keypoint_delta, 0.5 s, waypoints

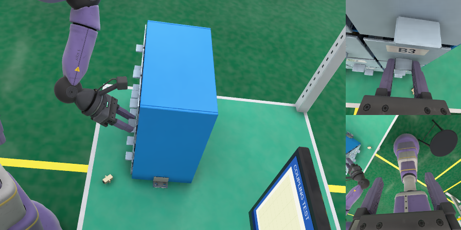R -192 388 229, 0 100 0, -71 0 -70, 68. L -7 741 561, 82 58 -1, -1 0 -100, 28. Camera 939, 11 77 62, 99 -14 0

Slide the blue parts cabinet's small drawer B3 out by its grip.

R500501500501499501501499501 L432501502500500529499500475
